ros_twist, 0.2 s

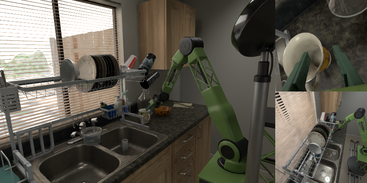R 814 -155 1013, 69 3 -72, -21 -95 -24, 49. Base. Camera -156 1072 1507, 65 -73 -20, -75 -66 -3

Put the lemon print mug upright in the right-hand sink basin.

twist: {linear: {x: 0.081, y: 0.006, z: -0.076}, angular: {x: 0.04, y: 0.00, z: 0.02}}
gripper: {position: 0.049}
cmd_vel: {linear: {x: 0.000, y: 0.000}, angular: {z: 0.00}}
